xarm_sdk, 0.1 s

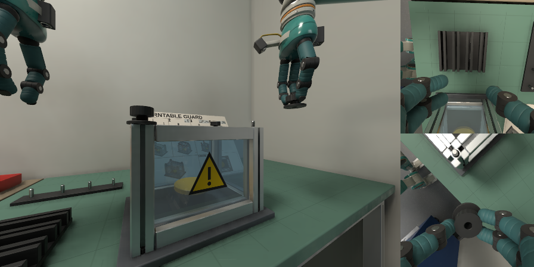R 396 -302 254, 1 0 -100, 86 -51 0, 23, tips 0 -21 145, 12 20 147, -12 18 146. L 448 172 238, 0 0 -100, 99 13 0, 43, tips 0 31 145, 12 -30 146, -12 -30 146. Base. Head -17 0. Camera 187 -26 174, 96 -30 0, -30 -96 0
right.set_servo_cartesian([396.2, -302.2, 254.4, 179.9, -0.4, 59.6])
right.set_gripper_position(152)
right.move_thumb(0.0, -20.8, 145.0)
right.move_index(11.5, 20.2, 146.6)
right.move_middle(-11.5, 17.6, 146.1)
left.set_servo_cartesian([447.7, 172.1, 237.7, -179.8, 0.1, 97.7])
left.set_gripper_position(292)
left.move_thumb(0.0, 30.6, 145.3)
left.move_index(11.5, -29.9, 146.1)
left.move_middle(-11.5, -29.8, 146.3)
base.move(0.0, 0.0, 0.0)
head.move(-17.2, 0.0)

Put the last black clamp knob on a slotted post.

right.set_servo_cartesian([400.6, -290.3, 256.1, 179.8, -0.3, 68.8])
right.set_gripper_position(53)
right.move_thumb(0.0, -9.0, 141.1)
right.move_index(11.5, 10.9, 143.6)
right.move_middle(-11.5, 9.9, 144.0)
left.set_servo_cartesian([447.7, 171.9, 237.1, -179.8, 0.1, 97.7])
left.set_gripper_position(294)
left.move_thumb(0.0, 31.3, 145.1)
left.move_index(11.5, -29.2, 146.0)
left.move_middle(-11.5, -29.1, 146.2)
base.move(-0.1, 0.0, 0.0)
head.move(-17.0, 0.0)
